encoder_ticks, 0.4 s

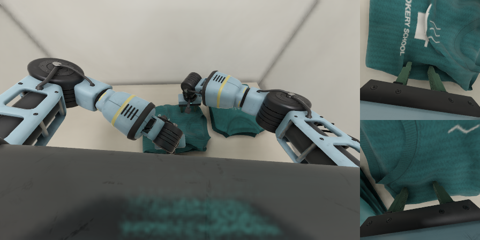R joints 90 7 -92 64 -110 75 -127, 555 -15 826, 10 1 -99, -14 99 0, 64. L joints 102 17 -117 124 55 -78 123, 336 57 847, 26 4 -97, 14 -99 0, 42. Torso joints 469. Base. Camera 141 5 1374, 53 4 -85, 7 -100 0
3068,2124,1002,2780,796,2902,602,64,3211,2244,722,3458,2676,1158,3451,42,469,0,0,2048

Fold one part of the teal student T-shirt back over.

3068,2123,1001,2778,796,2901,601,64,3243,2229,762,3472,2725,1129,3453,50,469,0,0,2048
